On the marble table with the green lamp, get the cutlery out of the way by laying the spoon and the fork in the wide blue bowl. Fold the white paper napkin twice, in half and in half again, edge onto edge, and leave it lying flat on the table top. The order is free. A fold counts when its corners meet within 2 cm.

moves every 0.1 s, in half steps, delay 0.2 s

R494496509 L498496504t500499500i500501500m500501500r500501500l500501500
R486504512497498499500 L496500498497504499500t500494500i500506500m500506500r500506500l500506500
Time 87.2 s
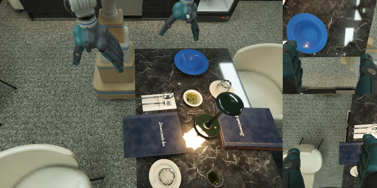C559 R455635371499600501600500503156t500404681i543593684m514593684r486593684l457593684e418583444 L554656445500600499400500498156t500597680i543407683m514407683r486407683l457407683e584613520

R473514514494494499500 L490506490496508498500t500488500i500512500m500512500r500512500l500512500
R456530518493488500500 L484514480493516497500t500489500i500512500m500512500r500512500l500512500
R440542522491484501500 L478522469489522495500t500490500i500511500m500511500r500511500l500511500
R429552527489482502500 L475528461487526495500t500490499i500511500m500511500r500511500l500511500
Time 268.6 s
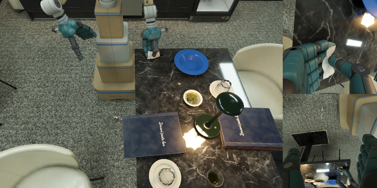C559 R413688451537593496512499599156t500404681i543593684m514593684r486593684l457593684e391630535 L524715459514587453525451416000t500509675i543486681m514486681r486486681l457486681e503625566

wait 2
L501498497507500503500
L502498492515500504500t500500501
L504498488518500505500t500502502i500499501m500499501r500499501l500499501
L504498488519500506500t500508503i500496501m500496501r500496501l500496501
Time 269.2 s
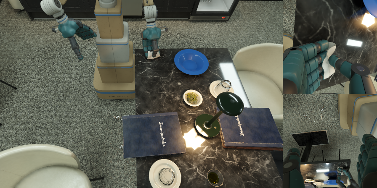C559 R413688451537593496512499599156t500404681i543593684m514593684r486593684l457593684e391630535 L524715459513588455525453416000t500510676i543487682m514487682r486487682l457487682e503625565

L505498489522500507500t500513504i500493502m500493502r500493502l500493502
L505500489525500507500t500511503i500495502m500495502r500495502l500495502
L505502489525500507500t500511502i500492501m500491501r500491501l500491501
L503504491525500507500t500505501i500496501m500493501r500493501l500494501
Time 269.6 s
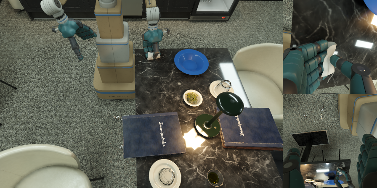C559 R413688451537593496512499599156t500404681i543593684m514593684r486593684l457593684e391630535 L525714457509594468527466410005t500516678i543484682m514484682r486484682l457484682e509627557

L503504491522500507500t500508501i500492501m500488501r500488501l500489501
L503504493519500506500t500504500i500497501m500492501r500492501l500492501
L502496496522500507500t500508500i500493501m500487501r500487501l500488501
L502486499527500508500t500503500i500498500m500491501r500491501l500492501
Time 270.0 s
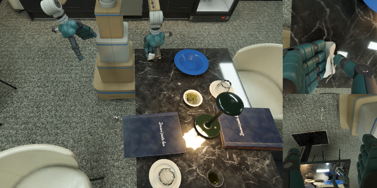C559 R413689451537593496512499599156t500404681i543593684m514593684r486593684l457593684e391630535 L525715454504599484528484405020t500524680i543478683m514478683r486478683l457478683e515629545

L502482499522500507500t500506500i500497500m500490500r500491500
L498486501512500504500t500504500m500499500r500499500l500500499
L497492507506500501500t500506500i500499500m500499500r500499500l500499500
Lt500504500
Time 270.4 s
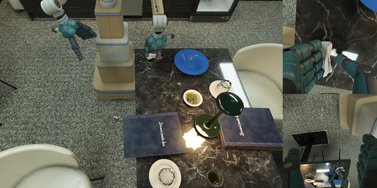C559 R413689451537593496512499599156t500404681i543593684m514593684r486593684l457593684e391630536 L526713453499600501529501404035t500530680i543468684m514468684r486468684l457468684e520629534

L497496507t500506500i500497500m500497500r500497500l500497500
L497498507t500503500i500499500m500499500r500499500l500499500
L497498507t500506500i500495500m500495500r500495500l500495500
L496498505497500499500t500502500i500498500m500498500r500498500l500498500
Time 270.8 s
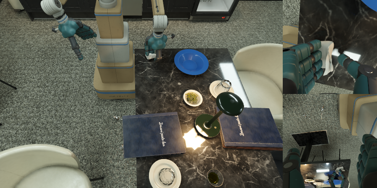C559 R413688451537593496512499599156t500404681i543593684m514593684r486593684l457593684e391630536 L526712454499600503529504404042t500535681i543467684m514467684r486467684l457467684e521629533

L496502505493500497500t500506500i500494500m500494500r500494500l500494500
L496508505488500496500
L497512507485500496500
L497510507485500496500
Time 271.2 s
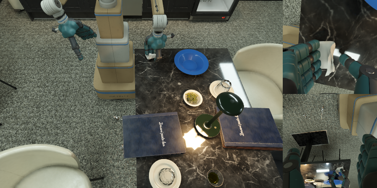C559 R413688451537593496512499599156t500404681i543593684m514593684r486593684l457593684e391630536 L525713455500600501529501404050t500539681i543463684m514463684r486463684l457463684e520629535

L498504504491500497500
hold
hold
hold
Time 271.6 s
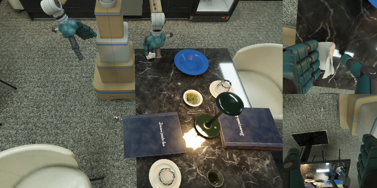C559 R413688451537593496512499599156t500404681i543593684m514593684r486593684l457593684e391630536 L525715456502600492529492404056t500542681i543460684m514460684r486460684l457460684e517629541

L498504504
L497504507t500499500i500501500m500501500r500501500l500501500
L497504509496500498500t500496500i500502500m500502500r500502500l500502500
L495504511t500498500i500502500m500502500r500502500l500502500
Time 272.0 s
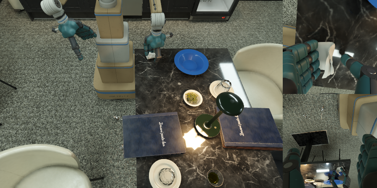C559 R413689451537593496512499599156t500404681i543593684m514593684r486593684l457593684e391630535 L525715455502600493528492404056t500543680i543460684m514460684r486460684l457460684e517629541

L495504511t500497500
L497504509496500498500t500492499i500503500m500503500r500503500l500503500
L496502512491500497500t500499500i500500501m500500501r500500501l500500501
L496502515485498496500t500494499i500502500m500502500r500502500l500502500
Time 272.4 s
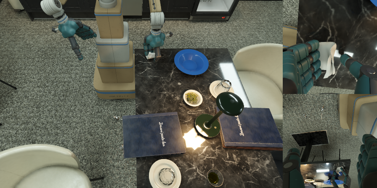C559 R413689451537593496512499599156t500404681i543593684m514593684r486593684l457593684e391630536 L525715457502600491528491404051t500541681i543463683m514463683r486463683l457463683e516629543

L496502515481498494500t500498500
L494502516477500492500t500498500
L494502516477500492500t500492498i500503500m500503500r500503500l500503500
L494504516481500494500t500496501i500503501m500503501r500503501l500503501
